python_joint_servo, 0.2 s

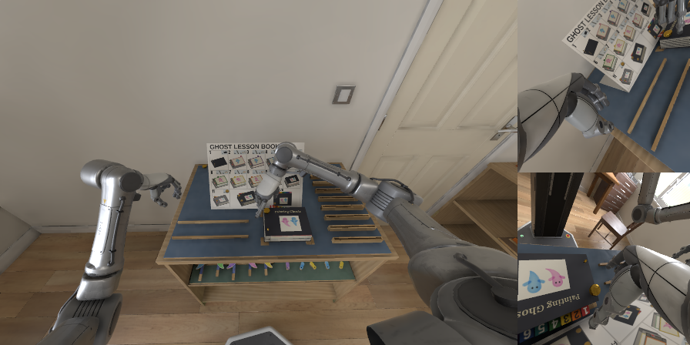R joints 46 43 -43 104 95 -87 -68, 555 -140 897, 7 0 -100, -58 81 -4, 74, tips 9 -10 133, 16 112 134, 7 47 80, -11 44 71. L joints 27 20 -4 116 42 -101 -11, 617 224 954, 0 0 -100, -74 67 0, 33, tips 15 -26 134, 26 -75 135, 7 -75 136, -11 -43 71. Torso joints 758. Base. Head -12 41. Camera 138 -17 1464, 73 -15 -67, -20 -98 0
right.servo_j([0.808, 0.756, -0.757, 1.815, 1.664, -1.523, -1.184])
right.gripper.move(0.074)
right.move_thumb(0.009, -0.010, 0.133)
right.move_index(0.016, 0.112, 0.134)
right.move_middle(0.007, 0.047, 0.080)
right.move_ring(-0.011, 0.044, 0.071)
left.servo_j([0.474, 0.348, -0.061, 2.021, 0.725, -1.761, -0.187])
left.gripper.move(0.033)
left.move_thumb(0.015, -0.026, 0.134)
left.move_index(0.026, -0.075, 0.135)
left.move_middle(0.007, -0.075, 0.136)
left.move_ring(-0.011, -0.043, 0.071)
torso.move(0.758)
base.move(0.000, 0.000, 0.000)
head.move(-0.205, 0.724)

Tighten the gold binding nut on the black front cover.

right.servo_j([0.807, 0.756, -0.757, 1.815, 1.663, -1.523, -1.183])
right.move_ring(-0.011, 0.044, 0.070)
left.move_thumb(0.015, -0.026, 0.135)
left.move_ring(-0.011, -0.044, 0.071)
